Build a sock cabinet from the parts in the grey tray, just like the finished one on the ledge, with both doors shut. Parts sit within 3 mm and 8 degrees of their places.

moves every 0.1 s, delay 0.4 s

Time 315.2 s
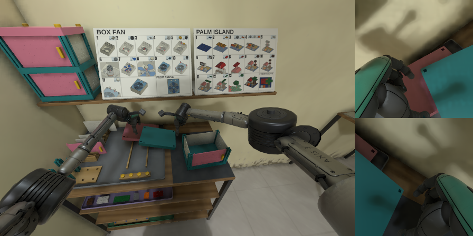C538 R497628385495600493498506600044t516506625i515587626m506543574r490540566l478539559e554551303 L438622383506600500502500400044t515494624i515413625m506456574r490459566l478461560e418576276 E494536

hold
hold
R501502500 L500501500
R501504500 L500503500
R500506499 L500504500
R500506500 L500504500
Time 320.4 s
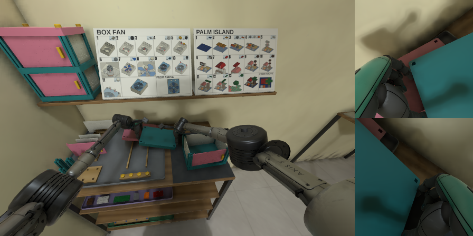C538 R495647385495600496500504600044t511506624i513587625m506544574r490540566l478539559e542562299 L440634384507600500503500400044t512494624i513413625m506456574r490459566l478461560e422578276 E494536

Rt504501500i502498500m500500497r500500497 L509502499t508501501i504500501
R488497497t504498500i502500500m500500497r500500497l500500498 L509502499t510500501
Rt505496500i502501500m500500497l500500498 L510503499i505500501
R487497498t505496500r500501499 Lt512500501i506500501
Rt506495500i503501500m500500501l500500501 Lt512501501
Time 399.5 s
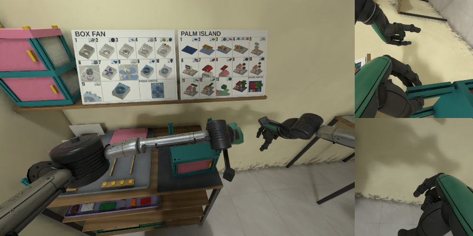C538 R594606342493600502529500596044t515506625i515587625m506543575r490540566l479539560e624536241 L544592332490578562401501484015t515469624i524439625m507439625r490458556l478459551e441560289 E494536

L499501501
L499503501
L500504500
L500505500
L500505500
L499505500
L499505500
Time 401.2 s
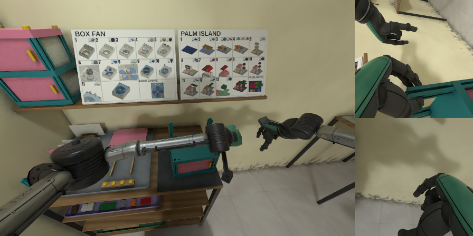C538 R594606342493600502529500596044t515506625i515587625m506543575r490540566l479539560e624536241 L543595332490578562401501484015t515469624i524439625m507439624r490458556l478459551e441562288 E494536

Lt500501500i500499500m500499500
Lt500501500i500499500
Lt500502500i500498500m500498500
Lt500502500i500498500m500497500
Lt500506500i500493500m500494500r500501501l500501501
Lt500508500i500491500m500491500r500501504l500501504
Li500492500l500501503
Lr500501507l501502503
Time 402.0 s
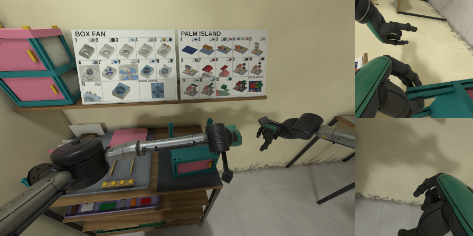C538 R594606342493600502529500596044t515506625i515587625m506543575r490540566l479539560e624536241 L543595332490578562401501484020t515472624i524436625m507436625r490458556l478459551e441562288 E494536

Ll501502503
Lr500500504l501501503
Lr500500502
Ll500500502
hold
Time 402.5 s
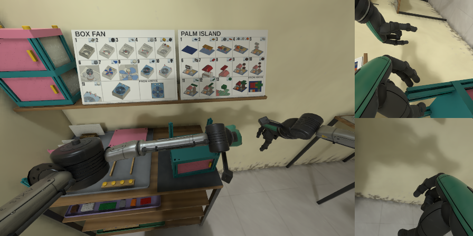C538 R594606342493600502529500596044t515506625i515587625m506543575r490540566l479539560e623536241 L543595332490578562401501484037t515479624i524427625m507427625r490460563l478461555e441562288 E494536

hold
L500497498t500499500i500501500
L500494495t501495500i499503500m500502500l500499500
L501489492t500498500i500503500m500501500l500499501
L501485489t500498500
L498483488t500494499i500503499m500503500r500500499l501500499
L492484489500499500500t500499500i500501500m500500501r500500501l501500500
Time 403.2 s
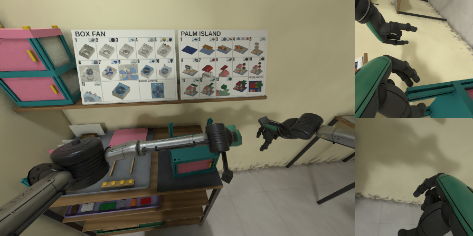C538 R594606342493600502529500596044t515506625i515587625m506543575r490540566l479539560e623536241 L544594332490578562401501484037t515479624i524427625m507427625r490460566l479461559e441562288 E494536

L478488492500497500500t500496500i500503500m500502500r500500499l500500499
L465492495500496500500t500503500i500499500r500500501l500500501
L454495497500495501500t500502500i500499500m500501500
L449496498500494501500
L447496498500494501500e455497490
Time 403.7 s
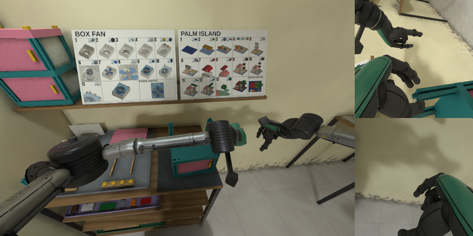C538 R594606342493600502529500596044t515506625i515587625m506543575r490540566l479539560e623536241 L542587326490578562401501483028t515474624i524431625m507429625r490460566l479461559e437560289 E494536

L447497497501494501500e454496487
L447497497501494501500e455496483
L447497497500494501500e457496479
L447498498500493501500e458495477
L447500498500491500500e460495474
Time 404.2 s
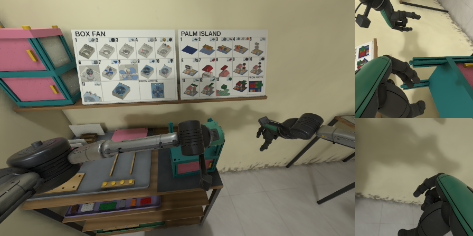C538 R594606342493600502529500596044t515506625i515587625m506543575r490540566l479539560e624536241 L514584325484577562404501474030t515476624i524431625m507430625r490460566l479461560e416560285 E494536

L447503498500489500500
L448504498499487501500
L448507497499486501500
L448507497500485501500
L448507497500485500500
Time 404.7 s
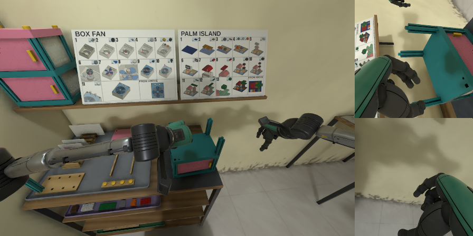C538 R594606342493600502529500596044t515506625i515587625m506543575r490540566l479539560e624536241 L490584323476576560407501462030t515476624i524431625m507430625r490460566l479461560e394558272 E494536

L448506497500485500500
L447506497500485501500
L447507497500485501500
L448506498500485500500e482482466
L449506497500486500500
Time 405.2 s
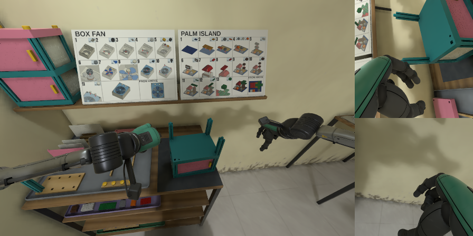C538 R594606342493600502529500596044t515506625i515587625m506543575r490540566l479539560e624536241 L463587322462577552419501441030t515476624i524431625m507430625r490460566l479461560e379555255 E494536

L449505498500486500500
L449506497499485500500
L449506497499485500500
L449507497500485501500
L449508496500486501500
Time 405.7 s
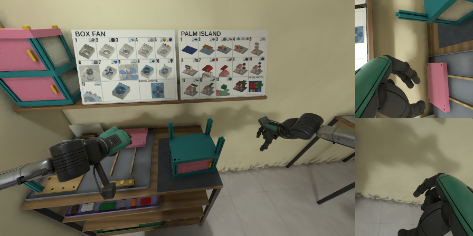C538 R594606342493600502529500596044t515506625i515587625m506543575r490540566l479539560e624536241 L435590320450576541437501422030t515476624i524431625m507430625r490460566l479461560e370546236 E494536

L449511495500486500500
L450514493500486500500
L451516492500486500500
L451516492500486500500
L451516492500486500500
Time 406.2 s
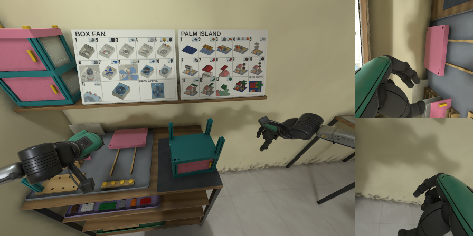C538 R594606342493600502529500596044t515506625i515587625m506543575r490540566l479539560e624536241 L406595318441577525462500408030t515476624i524431625m507430625r490460566l479461560e368538223 E494536

L451516493500487501500
L451516493500487501500
L452516493500486500500
L452516493500486500500
L456517493500489500500
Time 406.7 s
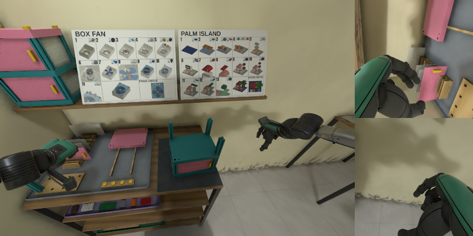C538 R594606342493600502529500596044t515506625i515587625m506543575r490540566l479539560e624536241 L382602314437577511483500401030t515476624i524431625m507430625r490460566l479461560e368533216 E494536

L460518493500491500500
L468519495500494500500
L476521497
L481521498
L483520498
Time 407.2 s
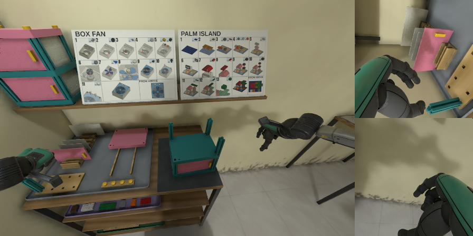C538 R594606342493600502529500596044t515506625i515587625m506543575r490540566l479539560e624536241 L358611310436577497505500400030t515476624i524431625m507430625r490460566l479461560e368533215 E494536

L487515499
L492509499
L497504499
hold
hold
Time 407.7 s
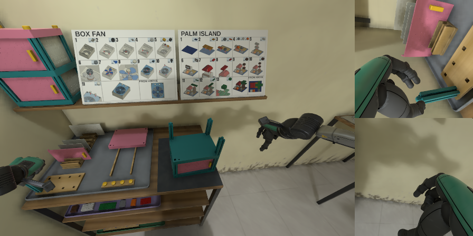C538 R594606342493600502529500596044t515506625i515587625m506543575r490540566l479539560e624536241 L346622308436577494509500400030t515476624i524431625m507430625r490460566l479461560e368536217 E494536

L500500500
L498502500
L497503500
L496504500
L496504500
L496505500500500501500
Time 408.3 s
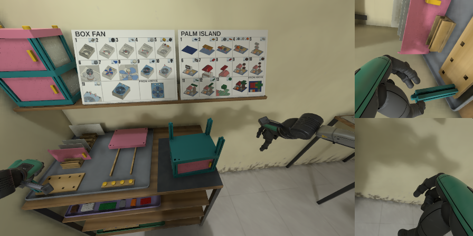C538 R594606342493600502529500596044t515506625i515587625m506543575r490540566l479539560e624536241 L345624308436577494509500400030t515476624i524431625m507430625r490460566l479461560e368536218 E494536

L496505500
L496504500
L496504500
L496504500
L497504500
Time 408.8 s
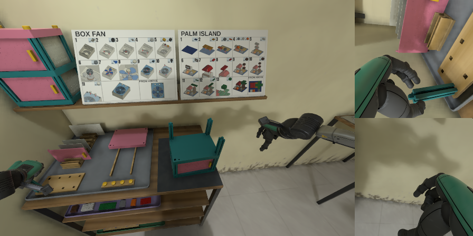C538 R594606342493600502529500596044t515506625i515587625m506543575r490540566l479539560e624536241 L343626308436576494509500400030t515476624i524431625m507430625r490460566l479461560e368538219 E494536

L497504500
L497504499
hold
L499500500
hold
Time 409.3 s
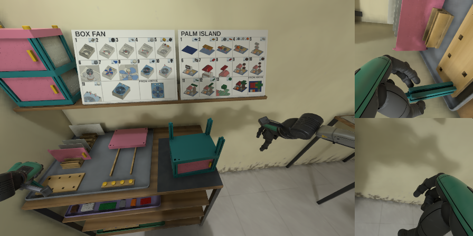C538 R594606342493600502529500596044t515506625i515587625m506543575r490540566l479539560e624536241 L341628308436576494509500400030t515476624i524431625m507430625r490460566l479461560e368539219 E494536

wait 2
Lt500499500i500502500m500502500
Lt500496500i500505500m500505500
Lm500505500
Li500505500m500505500
Lt500497500i500505500m500505500
Li500505500m500505500
